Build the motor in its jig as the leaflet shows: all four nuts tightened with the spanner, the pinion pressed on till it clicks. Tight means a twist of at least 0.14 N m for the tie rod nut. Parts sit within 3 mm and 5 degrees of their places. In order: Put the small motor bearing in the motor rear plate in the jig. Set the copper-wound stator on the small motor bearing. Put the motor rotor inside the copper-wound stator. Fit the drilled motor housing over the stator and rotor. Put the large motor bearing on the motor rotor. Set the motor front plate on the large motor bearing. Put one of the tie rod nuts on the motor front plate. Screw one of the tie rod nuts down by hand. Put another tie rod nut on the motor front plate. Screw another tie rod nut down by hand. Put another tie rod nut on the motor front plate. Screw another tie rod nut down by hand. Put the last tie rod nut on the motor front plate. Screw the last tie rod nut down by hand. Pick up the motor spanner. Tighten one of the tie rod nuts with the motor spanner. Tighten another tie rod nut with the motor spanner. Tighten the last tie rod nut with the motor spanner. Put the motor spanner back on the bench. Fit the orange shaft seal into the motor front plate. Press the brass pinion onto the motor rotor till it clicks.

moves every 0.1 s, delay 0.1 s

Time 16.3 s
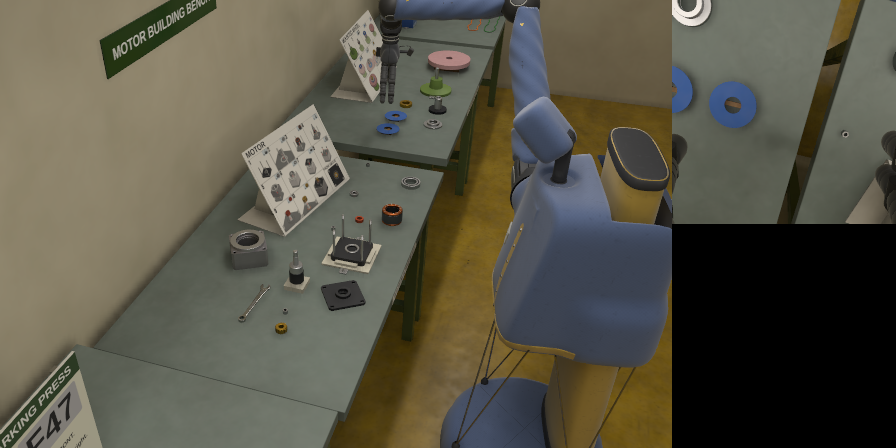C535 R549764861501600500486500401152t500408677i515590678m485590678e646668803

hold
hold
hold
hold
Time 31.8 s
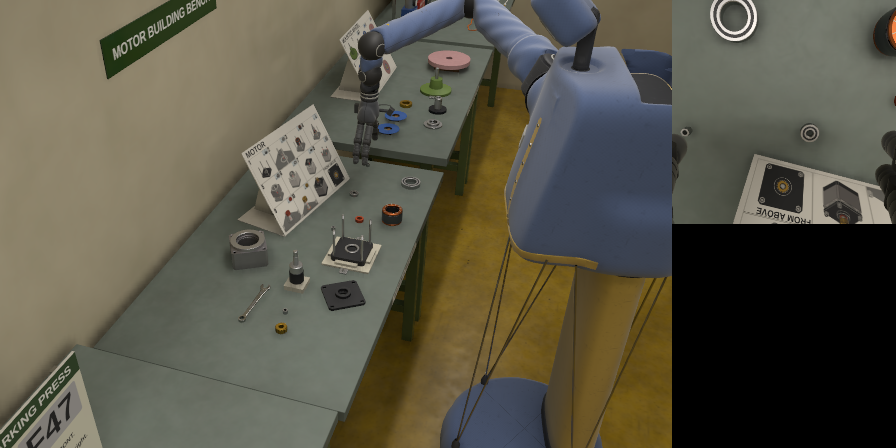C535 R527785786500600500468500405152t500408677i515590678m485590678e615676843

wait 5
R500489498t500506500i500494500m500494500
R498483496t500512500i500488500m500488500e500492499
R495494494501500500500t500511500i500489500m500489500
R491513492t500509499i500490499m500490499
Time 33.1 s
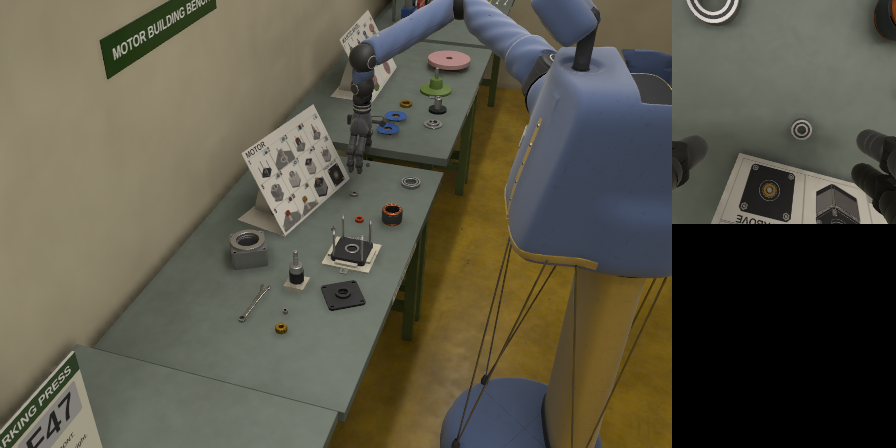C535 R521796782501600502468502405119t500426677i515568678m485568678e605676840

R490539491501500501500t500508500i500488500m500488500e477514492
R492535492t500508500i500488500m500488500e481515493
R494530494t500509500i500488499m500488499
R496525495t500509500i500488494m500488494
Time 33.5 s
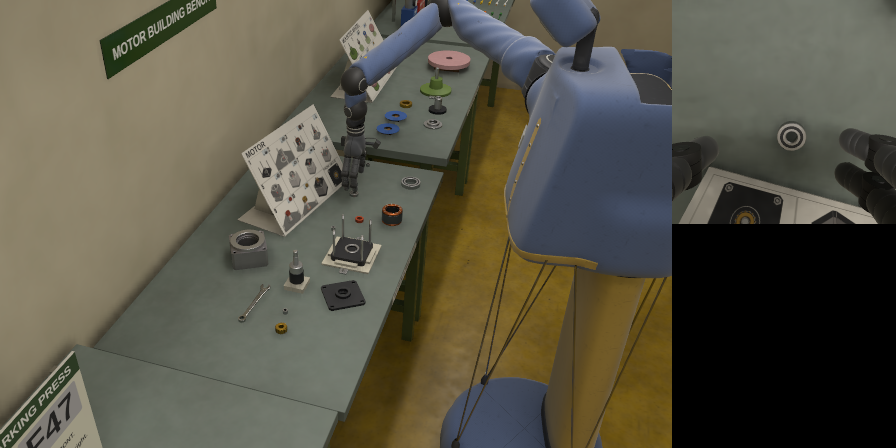C535 R516813779502600503468503405094t500436677i515553678m485553678e594681836

R498519497501500501500t500510500i500488488m500488488
R499513498t500510500i500487484m500487484
R500507498t500510499i500489488m500489488
Rt500511491i500489494m500489494
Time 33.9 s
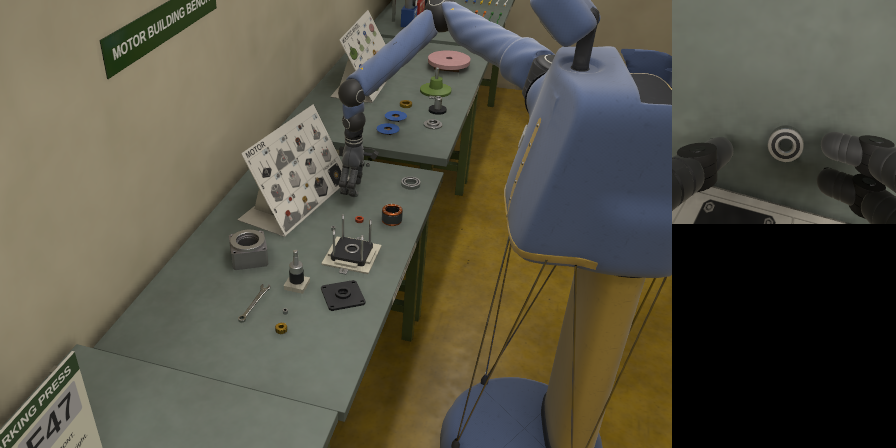C535 R515821778501600504468504405064t500448677i515535663m485535663e589685835

R501498499t500512486i500492498m500492498
Rt500512485
Rt500511490
Rt500508495i500499500m500499500
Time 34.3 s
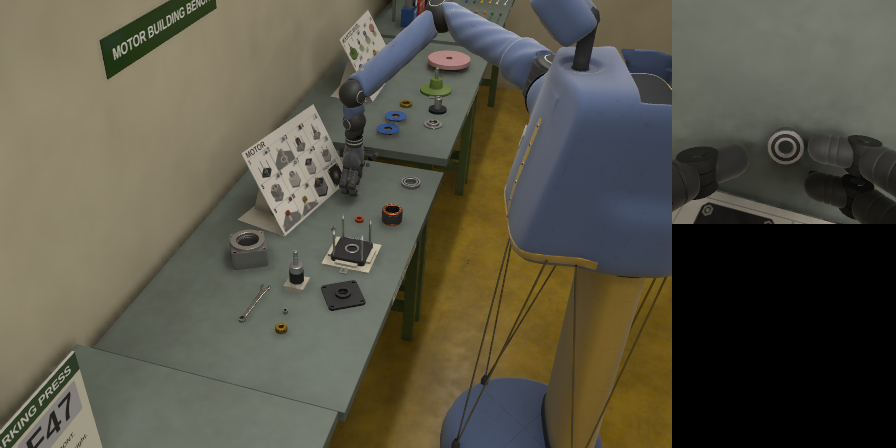C535 R515822778501600504468504405039t500464661i515526660m485526660e589686835

Rt500506498
Rt500495504
Rt500500501i500496499m500496499
R501499499t500504499i500500501m500500501
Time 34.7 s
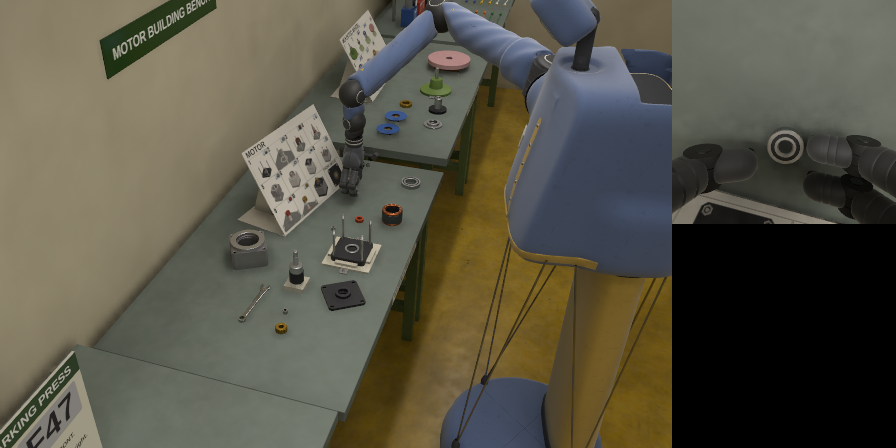C535 R515822778501600504468504405035t500467660i515525660m485525660e589686835

R501500499t500506498i500501500m500501500
R501502498
R501502498i500501500m500501500
R501502498
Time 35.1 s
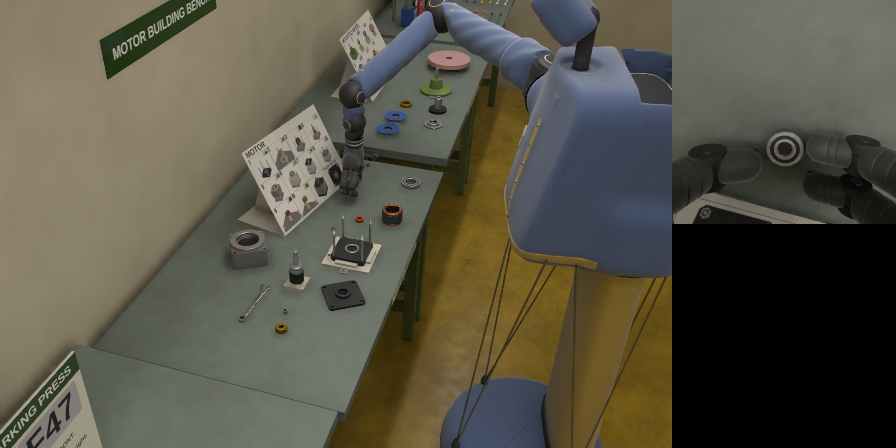C535 R515823778501600504468504405030t500473659i515525660m485525660e589686835

R502502498
R502503498499500500500
R501504499
R501504500500500500500
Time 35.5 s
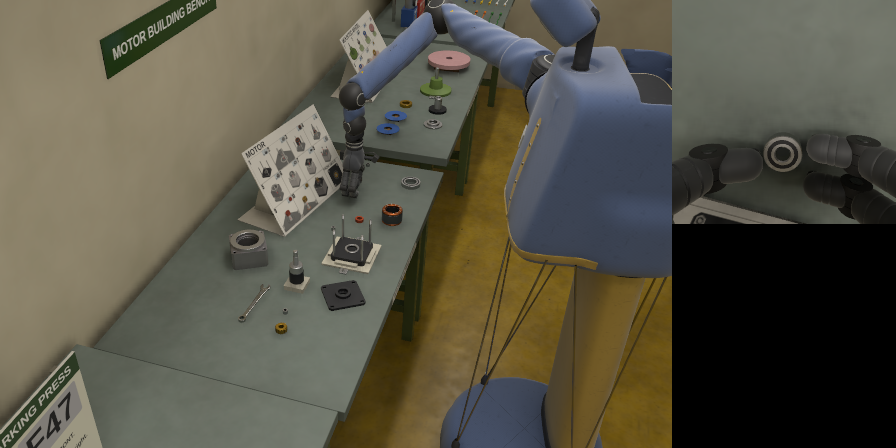C535 R516824777501600503468503405030t500473659i515526660m485526660e589687835

R501504499
hold
R500500499
hold
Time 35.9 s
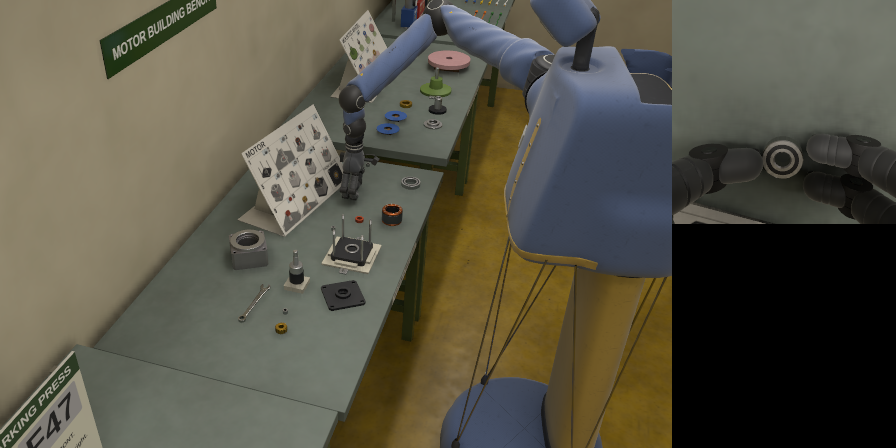C535 R516826777501600503468503405030t500473659i515526660m485526660e589688834

hold
R501498499
Rt500505500i500495500m500495500
hold
Ri500495500m500495500
Rt500503500i500495500m500495500
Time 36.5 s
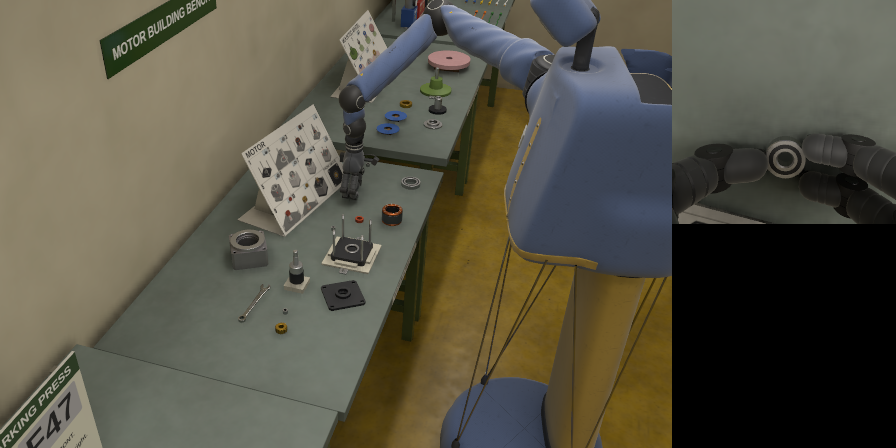C535 R516826778501600503468503405023t500477659i515522660m485522660e589688834

Rt500498500i500499500m500499500
Rt500500498i500498499m500499499
Rt500503497i500497498m500498498
Rt500505497i500496498m500497498
R501495499
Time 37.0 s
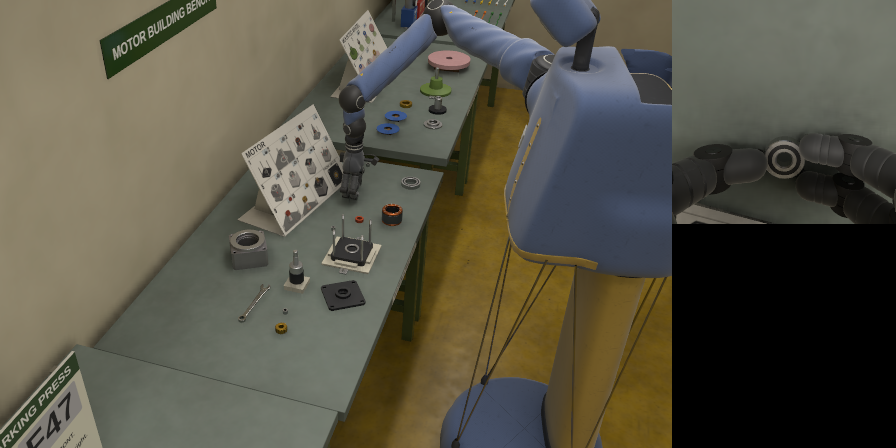C535 R516826778501600503468503405021t500476658i515520660m485520660e589688834

R501487498t500506498i500495498m500495498e501493500
R501479493
R500474485
R500473474
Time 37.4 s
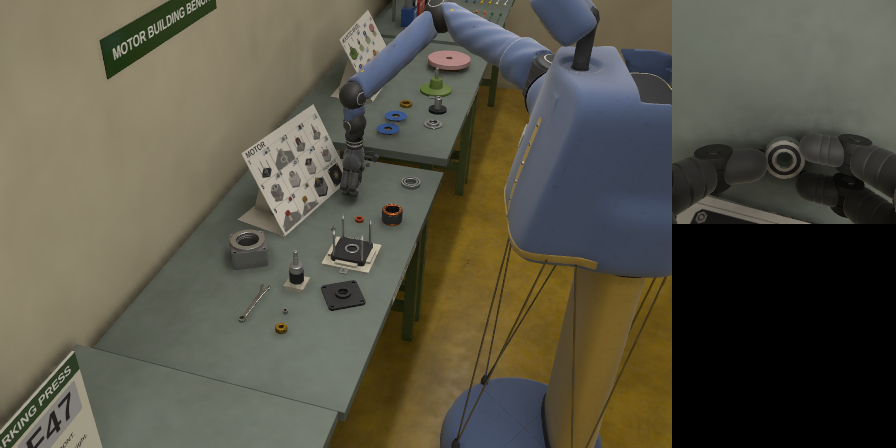C535 R516822777501600503468503405021t500476659i515520660m485520660e589685834

R499474463
R499475455e475488485
R498472448e470485481
R498470445e468485479
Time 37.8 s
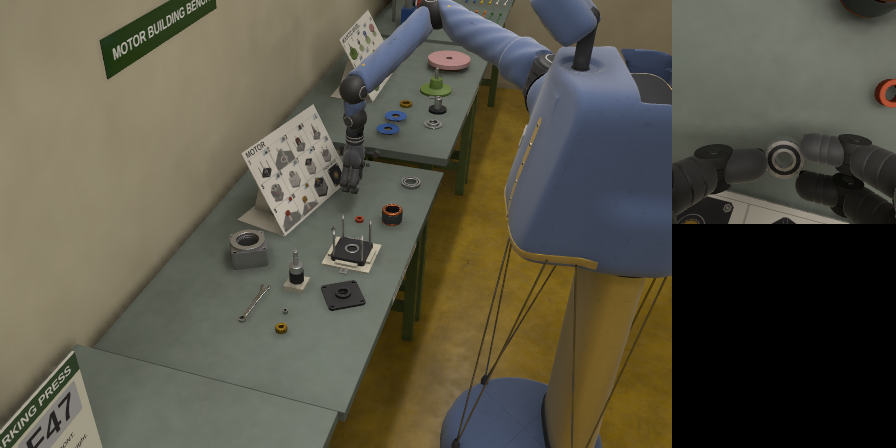C535 R515811763501600503468503405021t500476659i515520660m485520660e582680830

R498470443e466485476
R498471444e466485474
R499471443e466485471
R499472443e467485470
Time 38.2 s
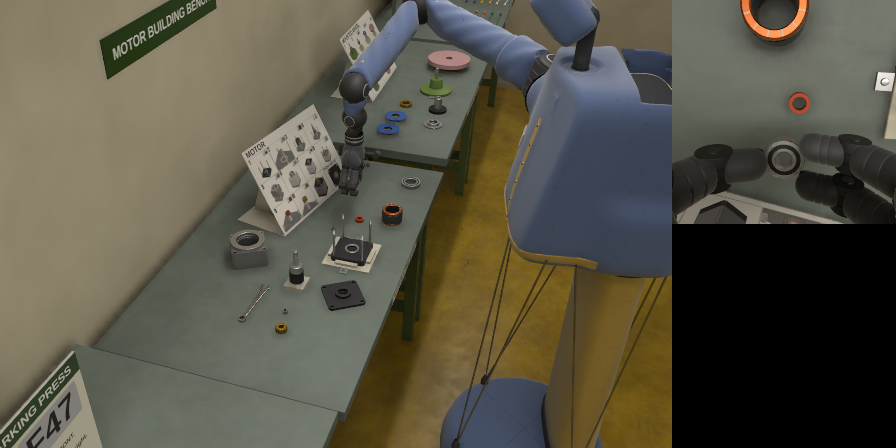C535 R514799739500600504468504405021t500476659i515520660m485520660e567673820

R499476443e466482466
R498481442e465471459
R498488441e464477455
R498495442e466491458
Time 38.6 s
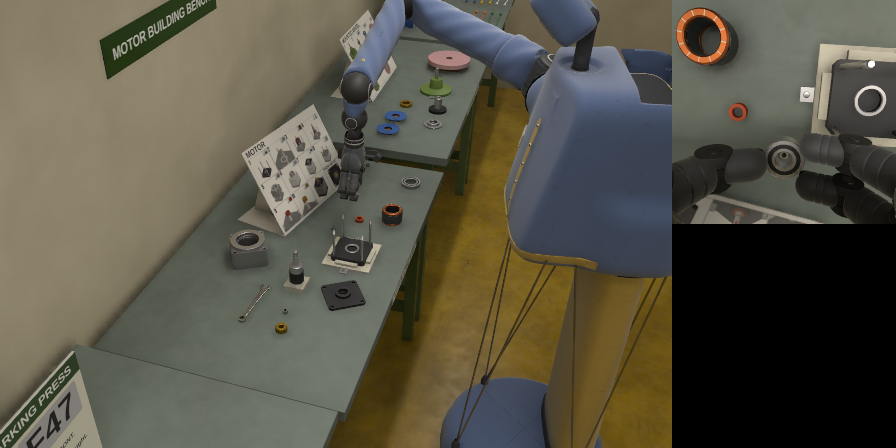C535 R513789715501600504468504405021t500476659i515520660m485520660e552663803

R499502448e470503464
R499508457e475508470
R500517469499500500500e480515477
R500526481e486520488
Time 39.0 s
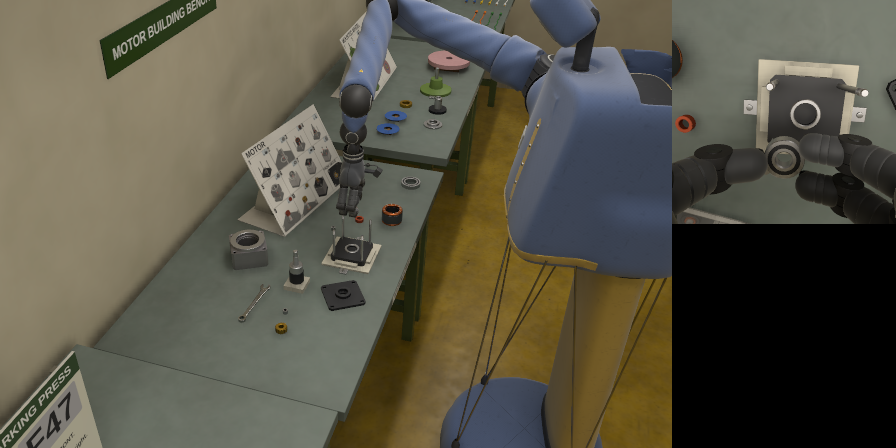C535 R512790693501600504468504405021t500476659i515520660m485520660e538661785

R501532491
R501533497
R501530500
R501526499
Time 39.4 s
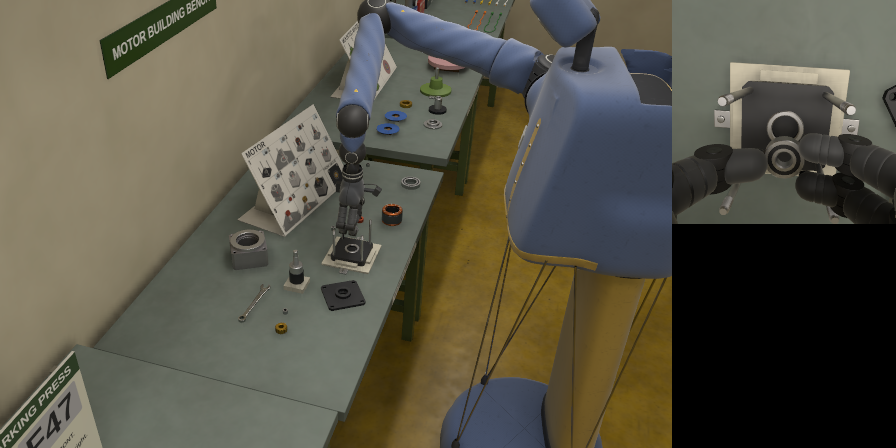C535 R512803688501600503468504405021t500476659i515520660m485520660e532670780

R501522498
R501518499e499522503
R501513500e501519506
R501509500e501513504
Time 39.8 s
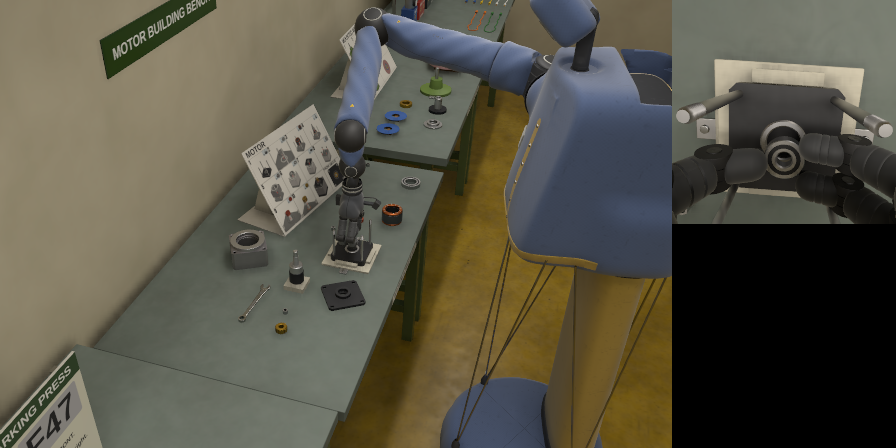C535 R512814688501600503468503405021t500476659i515520660m485520660e530679779

Re501505503
hold
hold
hold
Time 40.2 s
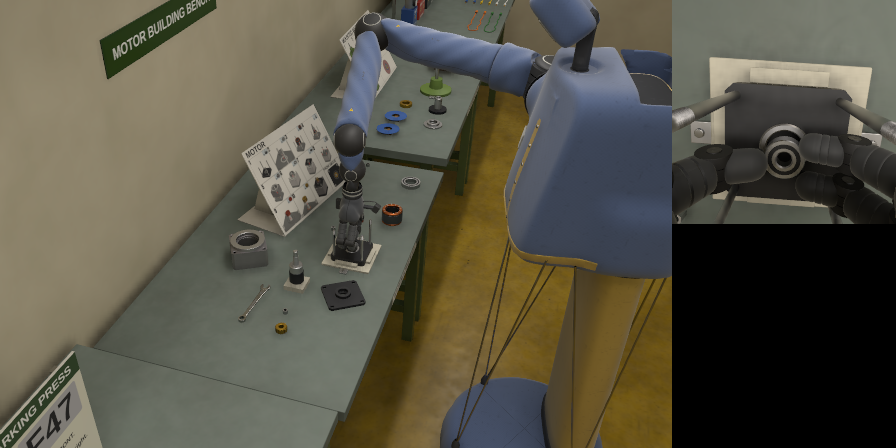C535 R512816688501600503468503405021t500476659i515520660m485520660e530682780

R501501499501500499500
R501503499502500498500
R500504498
R501504498
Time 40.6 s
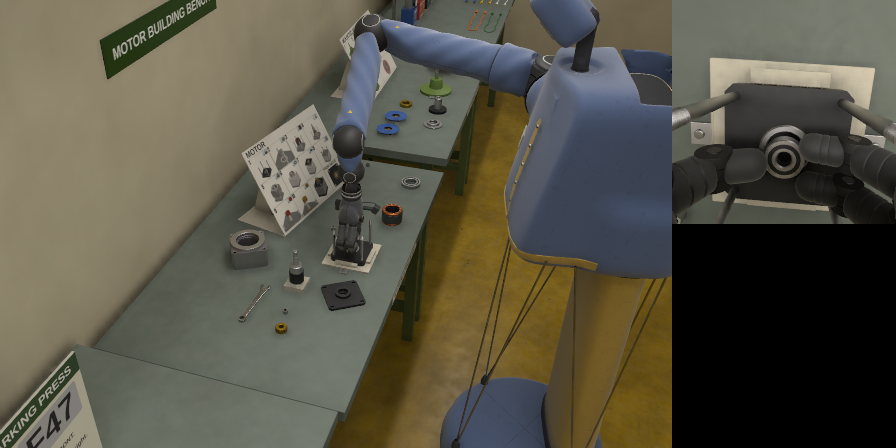C535 R512817688503600505468505405021t500476659i515520660m485520660e529683779

R501503499
R501502499
R501501499t500506496m500496499
R501501499
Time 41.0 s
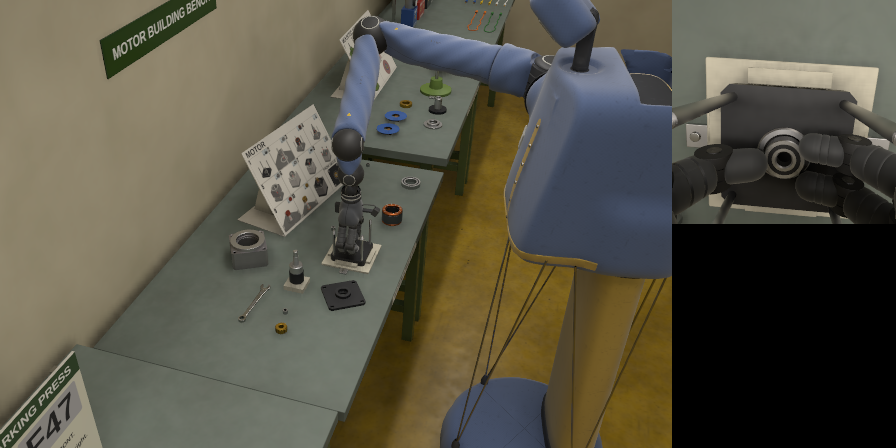C535 R512819688503600505468505405021t500476659i515520660m485520660e529684778

hold
hold
hold
R501498499t500505498i500496499m500497499
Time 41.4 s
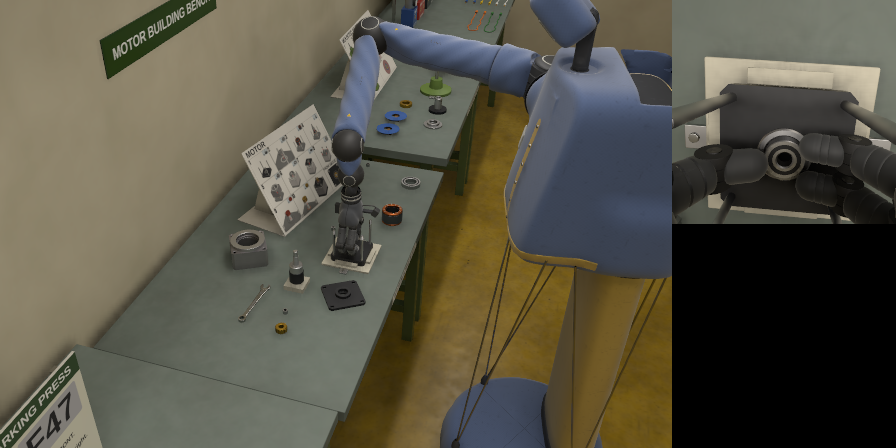C535 R512820688503600505468505405021t500477658i515520660m485520660e529684778

R501495499t500502499i500499499m500499499
R501488499t500499500i500501500m500501500
R501481499t500497500i500502500m500502500
R501474499t500496500i500504500m500504500e504482504
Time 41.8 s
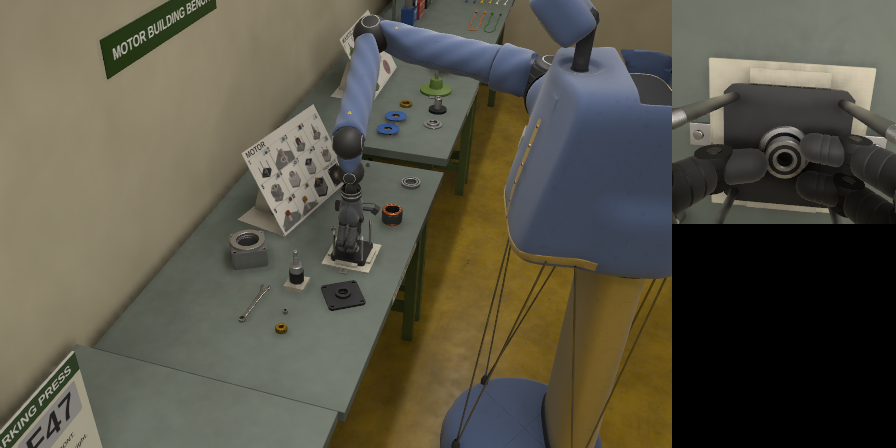C535 R512818688503600505468505405021t500477658i515521660m485520660e529683778

R501468499t500491501i500509500m500510500e505478504
R500466499t500490500i500511500m500512500e506477505
R501468499t500493500
R501471499t500497500
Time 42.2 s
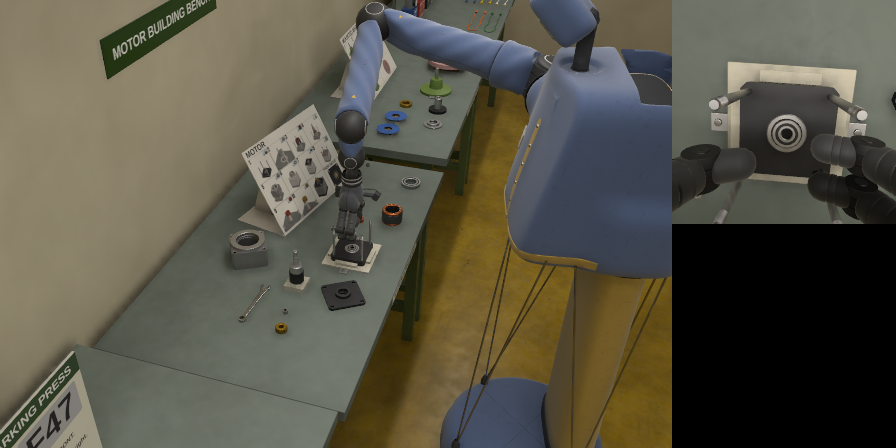C535 R512804688502600504468505405041t500467659i515530661m485531661e531674780

R501478499e504479499
R501488499e502483497
R501495498
hold
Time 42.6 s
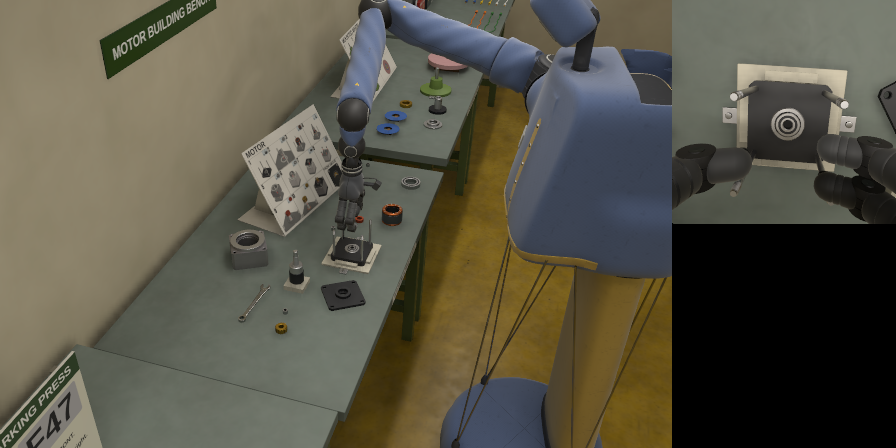C535 R512796689502600505468505405046t500465659i515533661m485534661e533665779

hold
hold
hold
R501487499t500496506i500510512m500509512
R502476500t500488516i500514517m500513517
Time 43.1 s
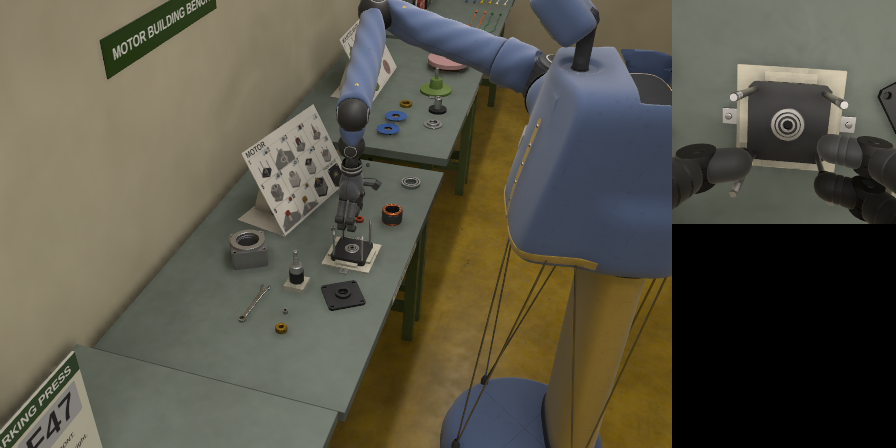C535 R512796688503600505468505405046t500465659i515533661m485534661e533665779

R506474506500501500500t500486516
R511480513i500506506m500505506
R519489524500502500500t500494504m500502502e520494526
R525495534500504500500t500498501e527498536
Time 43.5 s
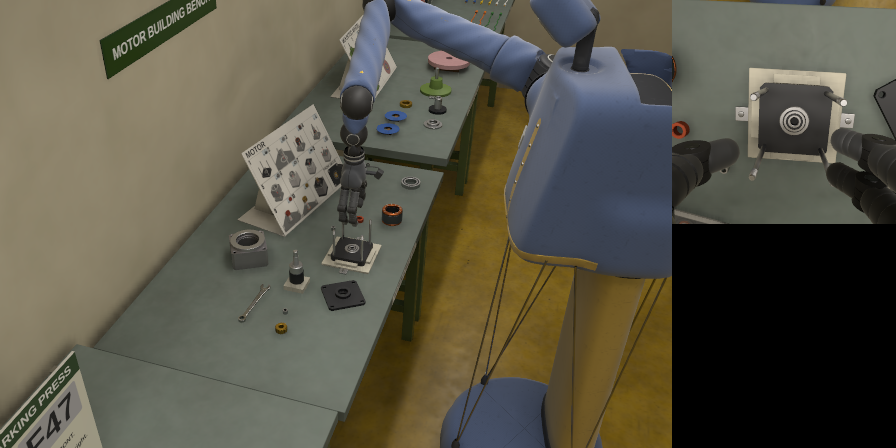C535 R513788690503600504468505406073t500452675i515547677m485547677e537660784

R531499542500505500500t500500499e534503545
R535503547500504500500e540507549
R536508548500504501500e543511549
R534513545500505500500e542515544
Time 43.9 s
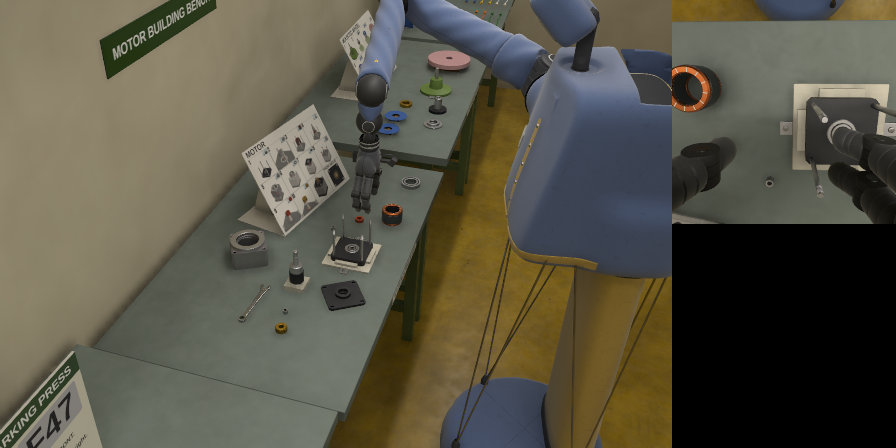C535 R526787709502600504462504408077t500449677i515549678m485549678e551660802

R530518539500504500500
R526522534501503500500
R522522528501503500500
R518522523501503500500
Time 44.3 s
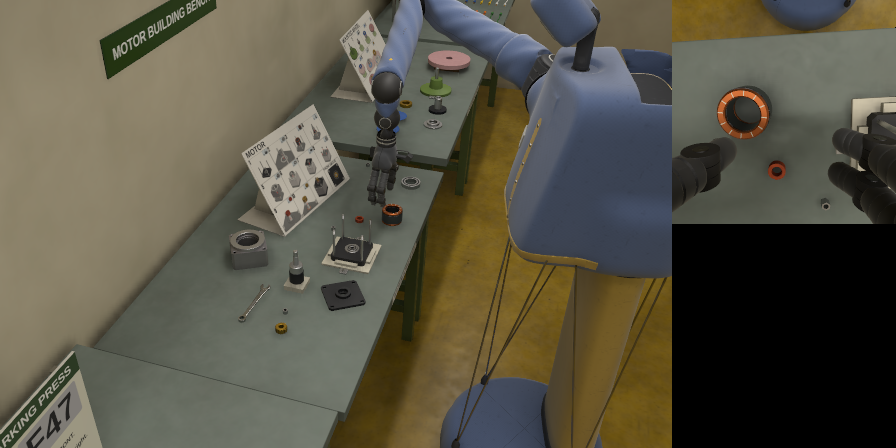C535 R539795727501600503457503410076t500450676i515549678m485549678e567667818

R514520518
R511518513500501500500e515513511
R507516507
R504513503
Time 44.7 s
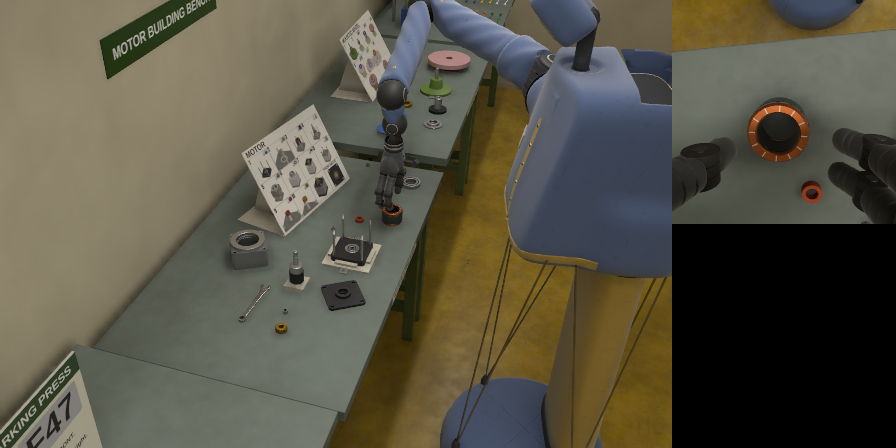C535 R545804735502600503454503411076t500450676i515549678m485549678e575675825

hold
R501501499
hold
hold
R500505498501501500500
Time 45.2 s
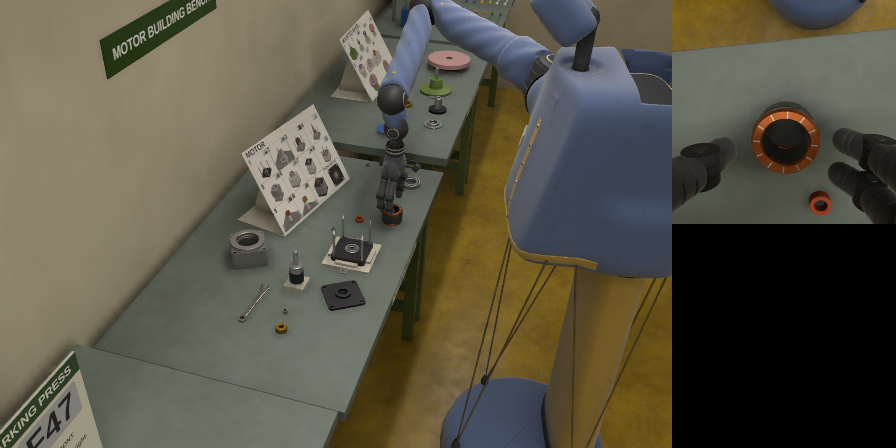C535 R546808737502600503454503411076t500450676i515549678m485549678e576677826

R500511498501502500500
R500515498
R501515499
R501513499
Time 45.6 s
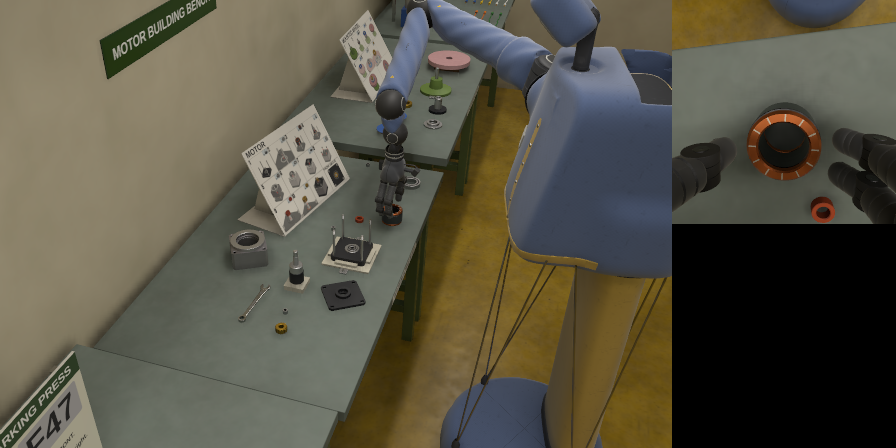C535 R546812736502600504452504412076t500450676i515549678m485549678e574680825

R501511499
R501509499
R501506499
hold
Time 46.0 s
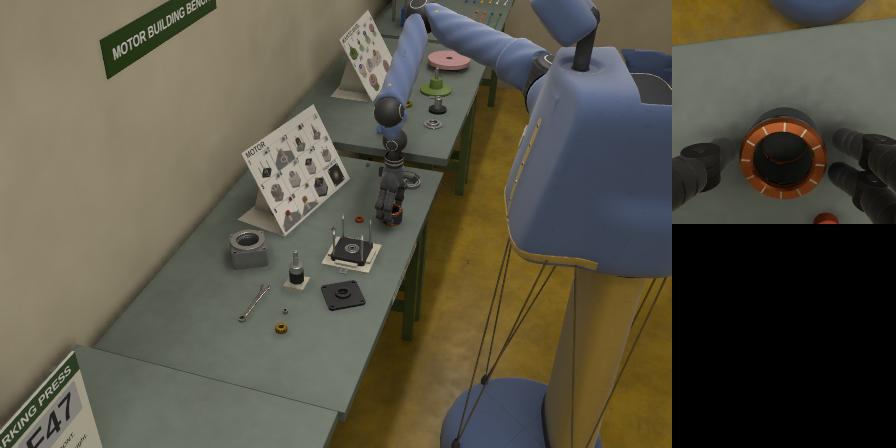C535 R546818736502600504452504412076t500450676i515549678m485549678e572684825

R501500499
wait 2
Rt500504498i500496497m500496497
Rt500510490i500488485m500488485
Rt500511487i500493492m500494492
